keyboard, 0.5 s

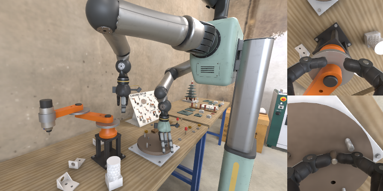R 130 440 751, 0 100 -6, 18 -6 -98, 6, tips 0 -14 129, 23 93 137, 0 9 130, -23 93 137. L -100 225 691, 0 100 1, 18 1 -98, 23, tips 0 22 129, 23 -102 129, 0 -19 131, -23 -102 129. Base. Camera 496, 1 19 98, 100 -4 0

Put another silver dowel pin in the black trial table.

R> f7 x6
